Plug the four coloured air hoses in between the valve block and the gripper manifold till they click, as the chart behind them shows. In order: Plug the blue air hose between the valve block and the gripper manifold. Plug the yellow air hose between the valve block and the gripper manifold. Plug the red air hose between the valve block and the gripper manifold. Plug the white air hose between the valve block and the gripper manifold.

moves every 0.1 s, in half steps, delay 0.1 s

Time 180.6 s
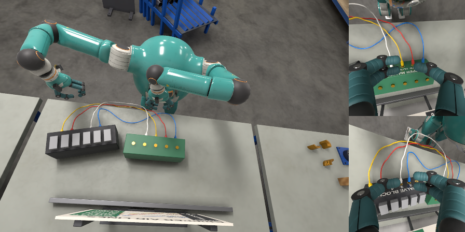C561 R414677359531595503591469527023t500479629i512519630m488520630e380648425 L511677352517598496597483485024t500521629i512480630m488480630e573610337

L500500500
hold
hold
hold
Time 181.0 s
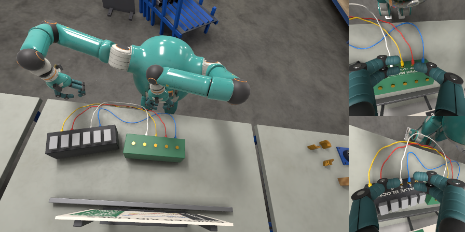C561 R414677360531595503591469527023t500479629i512519630m488520630e380648425 L511677352517598496597483485024t500521629i512480630m488480630e573610337

hold
hold
hold
hold
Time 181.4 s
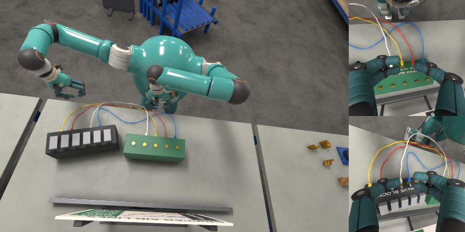C561 R414677359531595503591469527023t500479629i512519630m488520630e380648425 L511677352517598496597483485024t500521629i512480630m488480630e573610337

done
